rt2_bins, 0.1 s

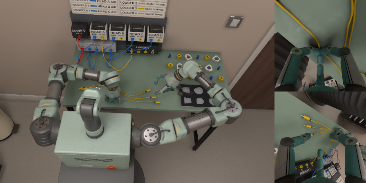R 397 -294 999, -1 54 -84, -1 84 54, 59, tips 0 -37 147, 33 18 147, -32 19 147. L 383 -26 863, 0 0 -100, 99 -12 0, 0, tips 0 8 133, 7 -4 134, -7 -4 134. Base. Camera -284 -134 2035, 53 -3 -85, 2 -100 5

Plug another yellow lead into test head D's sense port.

0 128 128 128 128 128 128 149 128 128 128 128 128 128 128 128 128 130 128 143 127 129 130 255 128 128 128 128 128 128 128 128 128 128 128 128
